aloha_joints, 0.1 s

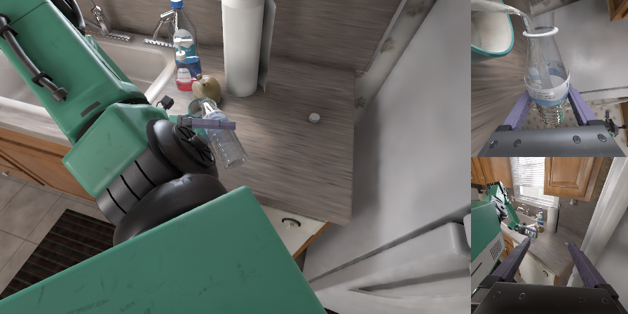R joints 19 35 13 127 -66 85 -31, 310 -71 367, 10 98 -20, 99 -10 -1, 80. L joints 34 121 -110 102 -131 -78 103, 238 395 113, 90 -41 -14, 6 -19 98, 61. Torso joints 829. Camera 85 65 541, 26 50 -82, 89 -46 0
[0.591, 2.113, -1.928, 1.783, -2.286, -1.370, 1.795, 0.76, 0.329, 0.605, 0.231, 2.222, -1.146, 1.488, -0.533, 1.00, 0.829]

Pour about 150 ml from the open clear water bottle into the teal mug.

[0.622, 2.146, -1.940, 1.827, -2.307, -1.261, 1.618, 0.64, 0.320, 0.574, 0.153, 2.270, -1.174, 1.452, -0.536, 1.00, 0.831]
